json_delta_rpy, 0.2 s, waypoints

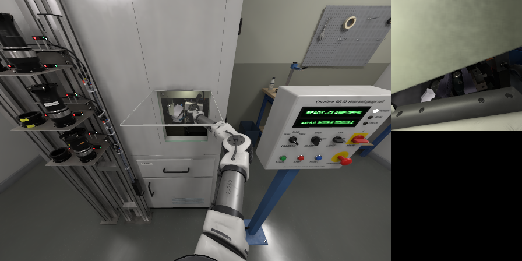R 1124 13 275, 100 1 -5, 0 -99 -16, 24. Base. Head 0 34. Camera 258 0 624, 82 0 -57, 0 -100 0

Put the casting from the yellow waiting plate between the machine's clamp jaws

{"arm": {"position": {"x": -0.1, "y": 0.0, "z": 0.0}, "rotation": {"roll": -0.5, "pitch": 0.1, "yaw": 0.1}, "grip": 0.34}, "base": {"forward": -0.5, "left": 0.0, "turn_left": 0.0}}
